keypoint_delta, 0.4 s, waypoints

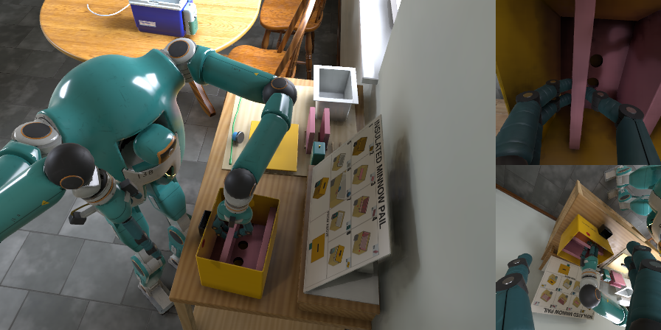R -209 719 441, 28 95 14, -46 0 89, 126, tips 0 -75 146, 12 74 147, -12 74 147. L -42 992 579, -12 99 3, 97 12 -21, 12, tips 0 15 145, 12 -14 146, -12 -14 146. Base. Camera 1942, 0 77 64, 100 0 0

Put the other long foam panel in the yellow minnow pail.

R500500500 L500501500504501499495500501t500502500i500498500m500498500 B500500500
